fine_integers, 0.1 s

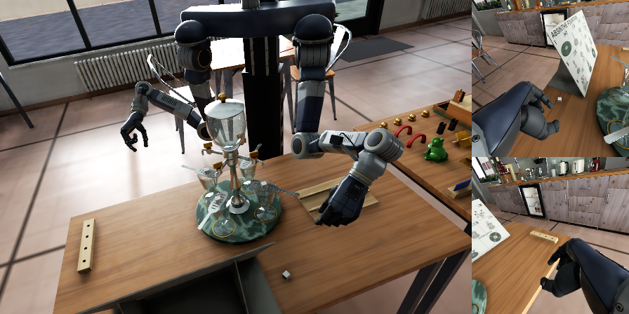R 317 -397 179, 46 54 -71, 77 -64 1, 16, tips 15 25 124, 15 69 126, 6 43 74, -10 40 66, -22 39 59. L 521 277 161, -8 -47 -88, -99 17 0, 15, tips 15 -26 124, 15 -68 125, 7 -44 74, -10 -41 66, -21 -39 59. Base. Camera 1052 255 765, -75 -27 -61, -27 96 -10
31712,-39663,17922,-23957,-11233,-9927,1607,1516,2510,12431,1498,6884,12558,609,4349,7409,-978,4030,6602,-2166,3937,5918,52070,27733,16101,17586,-20847,4463,1508,1530,-2590,12409,1490,-6805,12524,666,-4390,7400,-1016,-4050,6586,-2147,-3915,5942,0,0,0

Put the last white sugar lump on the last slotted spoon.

31732,-39685,17904,-23954,-11231,-9923,1533,1516,2454,12455,1498,6865,12562,584,4324,7384,-978,4031,6614,-2130,3954,5878,55239,26515,13625,16153,-21938,4067,1520,1541,-2572,12411,1473,-6782,12522,660,-4401,7421,-1018,-4055,6588,-2089,-3947,5969,13,10,-5
